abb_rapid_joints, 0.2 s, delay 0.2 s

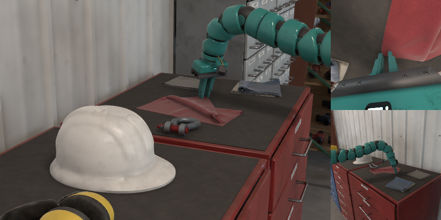R joints 98 30 -18 4 -4 -30 19, 331 -892 15, 4 -28 -96, 99 15 0, 14. Torso joints 866. Camera 1074 579 458, -36 -89 -29, -93 38 1
MoveAbsJ [97.6,30.5,-17.7,3.8,-4.5,-30.3,18.7], vmax, fine, tool0;
g_MoveTo 13.8;
Set_torso [866.3];

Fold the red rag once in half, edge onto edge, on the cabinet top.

MoveAbsJ [99.3,30.0,-18.8,4.9,-4.9,-31.0,18.0], vmax, fine, tool0;
g_MoveTo 0.0;
